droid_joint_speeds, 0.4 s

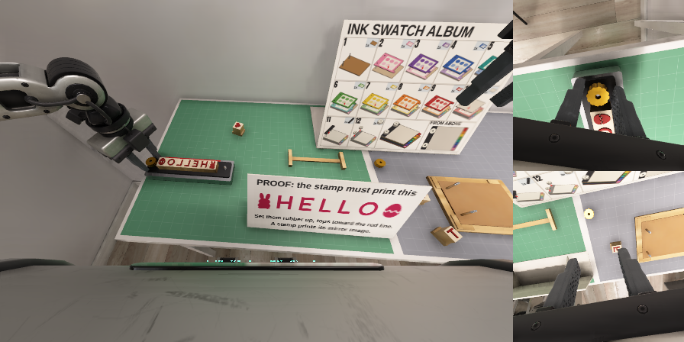R joints 101 78 -75 111 -78 113 -143, 355 -372 241, 0 0 -100, -3 -100 0, 47. L joints 101 68 -114 121 -94 76 -64, 363 281 46, 0 0 -100, 90 -45 0, 34. Torso joints 419. Base. Head 0 59. Camera 108 0 416, 52 0 -86, 0 -100 0

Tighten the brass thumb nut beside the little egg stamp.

[-0.01, 0.00, 0.00, 0.01, 0.00, -0.01, 0.00, 0.57, -0.01, 0.03, 0.00, 0.02, -0.02, 0.00, 1.63, 0.69, 0.003, 0.000, 0.000, 0.000, 0.00, 0.00]
